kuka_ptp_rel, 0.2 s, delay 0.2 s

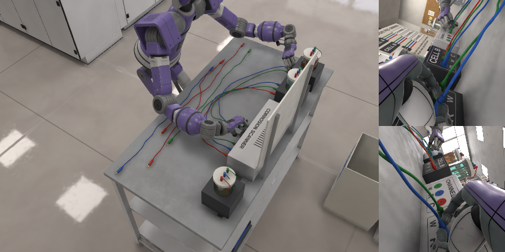R joints 47 29 4 80 89 -73 -103, 582 -245 43, 62 30 -73, 4 91 41, 0, tips 19 35 106, 19 56 107, 7 45 63, -10 43 56. L joints 50 31 3 74 93 -76 -108, 584 259 43, 61 -33 -72, 1 91 -40, 1, tips 19 -35 106, 20 -56 105, 6 -45 63, -10 -43 55. Torso joints 431. Base. Camera 963 -1199 1331, -38 51 -78, 83 56 -3

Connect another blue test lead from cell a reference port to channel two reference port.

R: PTP_REL {A1 -0.01, A2 0.13, A3 0.11, A4 0.07, A5 0.11, A6 -0.12, A7 0.04}
R: GRIP(0.0)
L: PTP_REL {A1 -0.18, A2 0.03, A3 0.06, A4 0.34, A5 0.00, A6 0.04, A7 0.15}
L: GRIP(0.0)
